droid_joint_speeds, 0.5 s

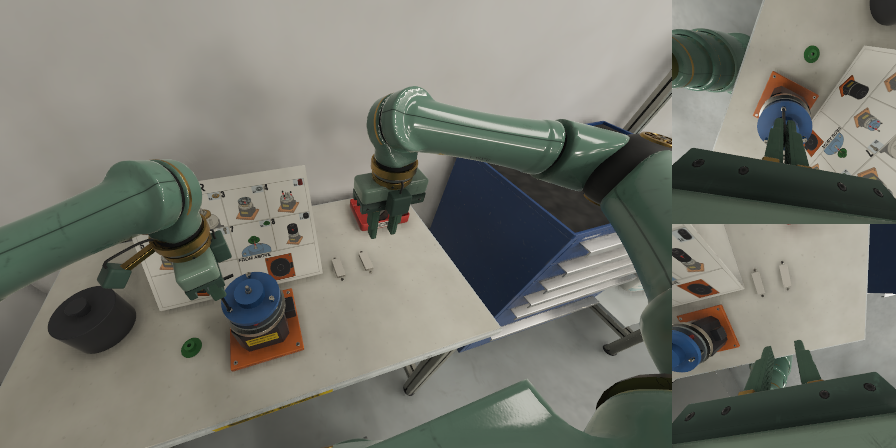R joints 84 49 -78 115 127 -120 108, 416 -214 263, 0 0 -100, -3 -100 0, 30. L joints 77 30 -76 112 122 -124 -135, 400 97 231, 0 0 -100, 98 22 0, 4. Torso joints 411. Base. Camera 119 -25 629, 66 -21 -72, -31 -95 0

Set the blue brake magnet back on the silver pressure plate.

[0.00, 0.00, 0.00, 0.00, 0.00, 0.00, 0.00, 0.73, 0.01, 0.00, 0.04, 0.02, 0.06, -0.06, -0.36, 1.00, 0.000, 0.000, 0.000, 0.000]
